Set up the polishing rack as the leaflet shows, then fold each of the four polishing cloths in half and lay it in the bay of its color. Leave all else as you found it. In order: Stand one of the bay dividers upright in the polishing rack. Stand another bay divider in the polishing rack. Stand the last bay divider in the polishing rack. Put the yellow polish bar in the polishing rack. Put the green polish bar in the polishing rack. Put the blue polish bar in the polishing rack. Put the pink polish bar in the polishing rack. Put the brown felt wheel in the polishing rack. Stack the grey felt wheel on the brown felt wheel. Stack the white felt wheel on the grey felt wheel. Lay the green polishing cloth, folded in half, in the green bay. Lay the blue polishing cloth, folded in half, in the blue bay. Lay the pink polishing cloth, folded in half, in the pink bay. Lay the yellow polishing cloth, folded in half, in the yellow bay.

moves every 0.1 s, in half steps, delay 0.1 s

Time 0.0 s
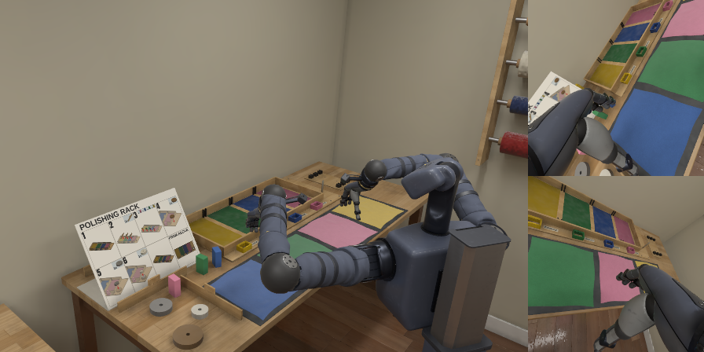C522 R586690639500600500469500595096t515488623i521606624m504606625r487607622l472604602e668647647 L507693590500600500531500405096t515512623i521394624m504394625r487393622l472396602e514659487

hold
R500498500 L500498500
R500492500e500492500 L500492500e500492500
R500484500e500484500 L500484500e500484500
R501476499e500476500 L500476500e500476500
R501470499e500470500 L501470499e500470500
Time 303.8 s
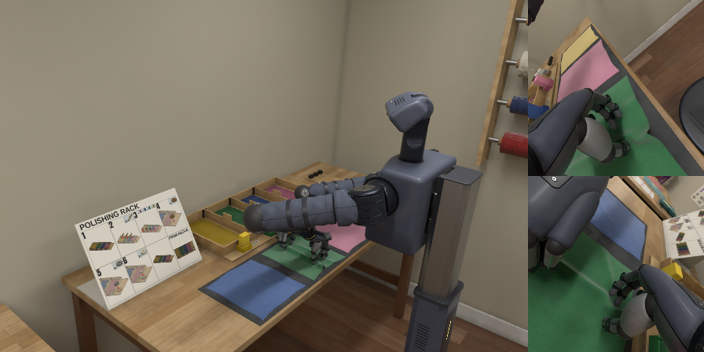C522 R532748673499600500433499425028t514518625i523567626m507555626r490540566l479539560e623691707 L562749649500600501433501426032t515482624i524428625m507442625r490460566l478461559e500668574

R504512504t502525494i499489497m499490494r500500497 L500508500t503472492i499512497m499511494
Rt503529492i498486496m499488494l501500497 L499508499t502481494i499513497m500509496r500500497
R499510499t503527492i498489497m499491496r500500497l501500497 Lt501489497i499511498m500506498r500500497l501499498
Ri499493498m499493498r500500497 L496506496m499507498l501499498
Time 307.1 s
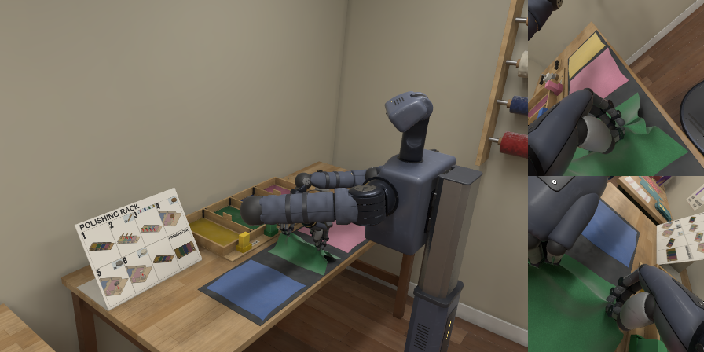C522 R532734674500600500433500426000t518538623i523552624m506545624r489543556l478542551e623686710 L562735649500600501433500425000t518459622i523445624m505454625r490457556l478458551e498661573

R500480500 L501482499
hold
hold
R499500501
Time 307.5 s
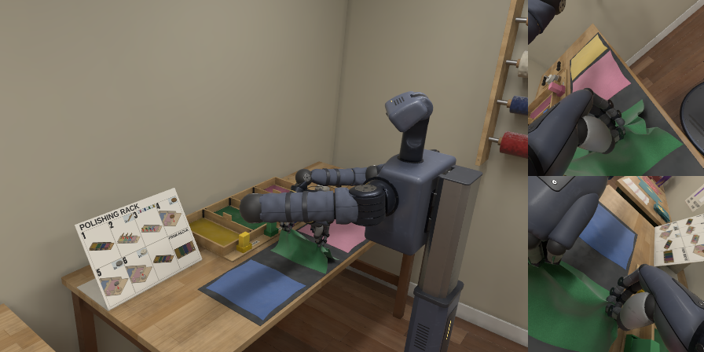C522 R533731674500600500433500426000t518538623i523552624m506545624r489543556l478542551e623685711 L562732649500600501433500426000t518459622i523445624m505454625r490457556l478458551e498658572

hold
hold
R499492501 L500492500
R499484501 L500482500
R499474501 L500472500e497476500
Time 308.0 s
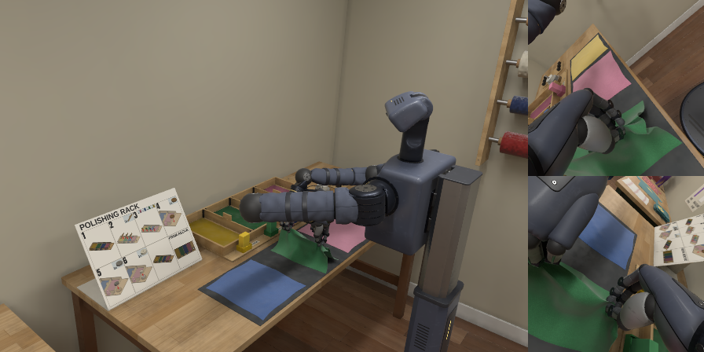C522 R532730674500600500433500426000t518538623i523552624m506545624r489543556l478542551e623684711 L562730649500600500433500425000t518459622i523445624m505454625r490457556l478458551e498658572

R497466503 L499464499
R496462502 L494460500
R494464500500498500500 L493460502499498499500
R493462502 L493462505
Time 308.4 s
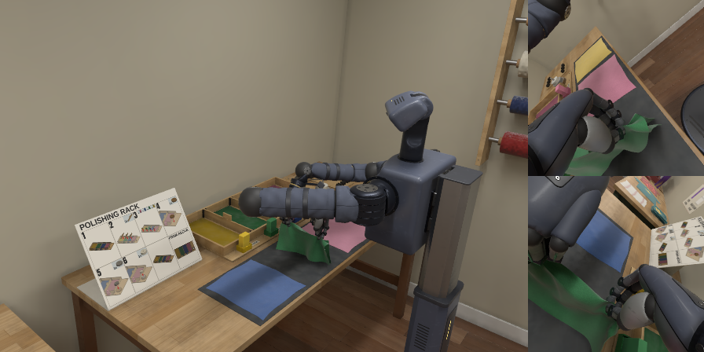C522 R532722674499600500434500425000t518538623i523552624m506545624r489543556l478542551e622681712 L561721649500600500434500425000t518459622i523445624m505454625r490457556l478458551e497651571

R493462505 L493462507
R492462506 L493462507
R493464507 L492466506
R490466505 L489468506500498500500
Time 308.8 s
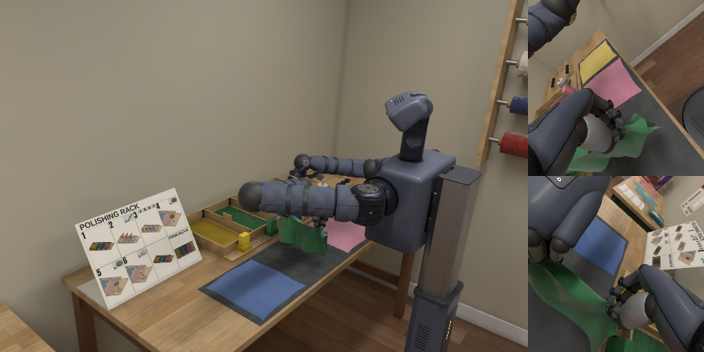C522 R530713675500600500434499425000t518538623i523552624m506545624r489543556l478542551e620677713 L559713651501600500434500425000t518459622i523445624m505454625r490457556l478458551e497647571

R485466505500498500500e482476502 L488468508
R483468507 L486468509
R481472510 L482468511
R479474511 L482470511
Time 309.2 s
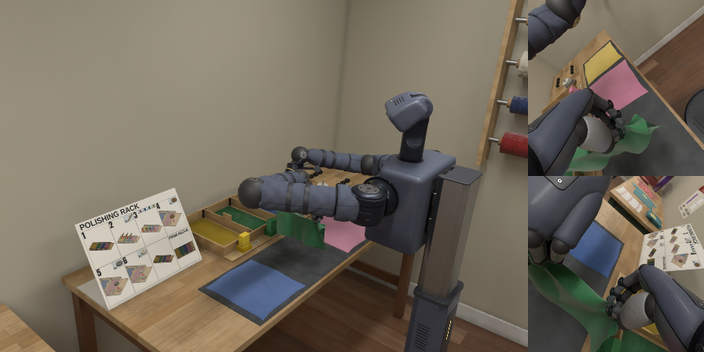C522 R527707677500600500434500425000t518538623i523552624m506545624r489543556l478542551e617673714 L556707652501600500435500424000t518459622i523445624m505454625r490457556l478458551e496645570

R478474513 L481472512e501482501
R477476514 L477476514499498501500
R475478516501498499500 L475478516
R474482514 L474480517
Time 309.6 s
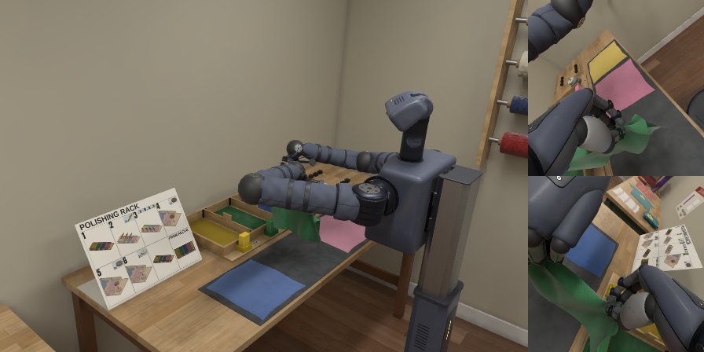C522 R522702680500600500435500424000t518538623i523552624m506545624r489543556l478542551e612670712 L551701655500600499435500424000t518459622i523445624m505454625r490457556l478458551e496641569

R470486516 L470484519
R470490519 L470488519
R470490519 L471490520
R477490514 L477492517500498500500
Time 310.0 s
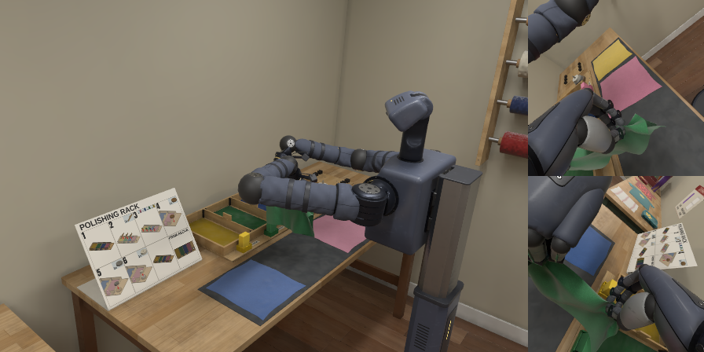C522 R514698684500600500435500424000t518538623i523552624m506545624r489543556l478542551e604665709 L544697660500600500435500424000t518459622i523445624m505454625r490457556l478458551e497641570

R484492509 L484494509
R492496506501498501500 L492496503
L499498501
hold
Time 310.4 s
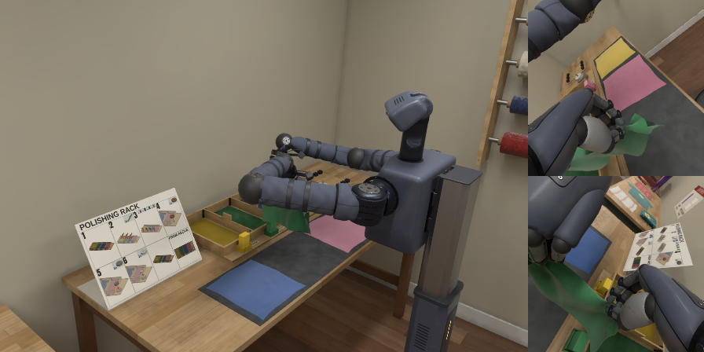C522 R512697685500600500436500423000t518538623i523552624m506545624r489543556l478542551e602664707 L542697661500600499436500423000t518459622i523445624m505454625r490457556l478458551e497641571

hold
R500500500
hold
hold
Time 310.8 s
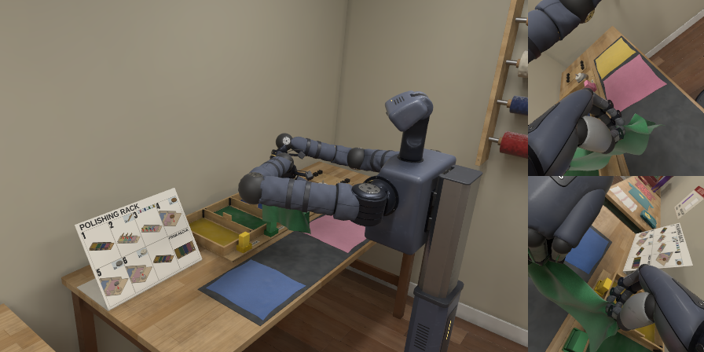C522 R512697685500600500436500423000t518538623i523552624m506545624r489543556l478542551e602664707 L542697661500600499436500423000t518459622i523445624m505454625r490457556l478458551e497641571

hold
hold
hold
hold
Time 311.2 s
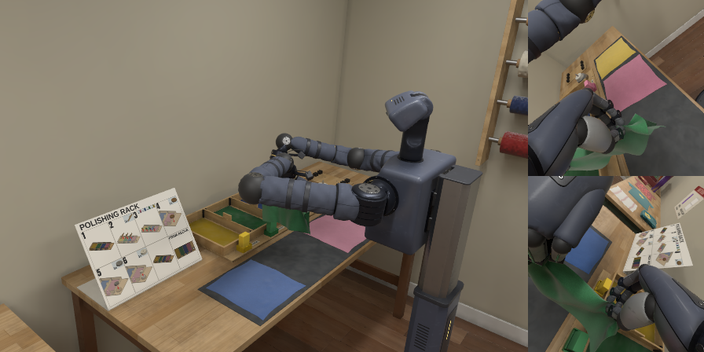C522 R512697685500600500436500423000t518538623i523552624m506545624r489543556l478542551e602664707 L542697661500600499436500423000t518459622i523445624m505454625r490457556l478458551e497641571

hold
hold
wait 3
B501500500
B508500500
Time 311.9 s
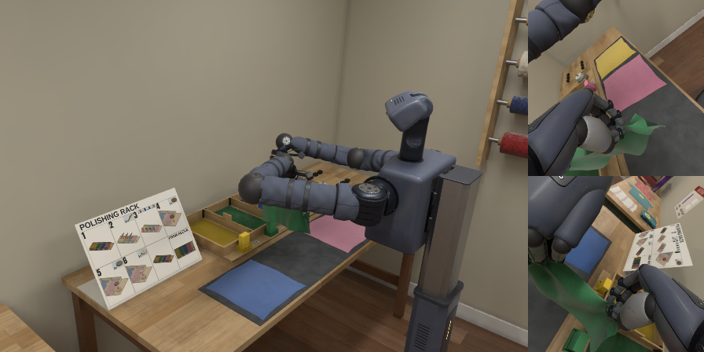C522 R512697685500600500436500423000t518538623i523552624m506545624r489543556l478542551e602664707 L542697661500600499436500423000t518459622i523445624m505454625r490457556l478458551e497641571

B519500500
R496502504499500499500 B530500500
B540500500
B548500499
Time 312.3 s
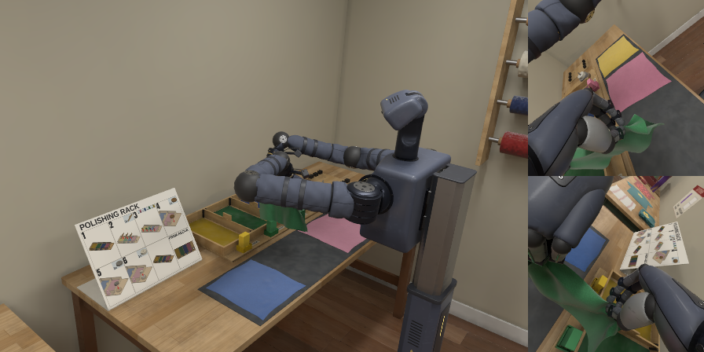C522 R505697691500600500436500423000t518538623i523552624m506545624r489543556l478542551e593664715 L535696667500600500436500423000t518459622i523445624m505454625r490457556l478458551e487641579

B555500499
B559500499
B561500500
B561500500
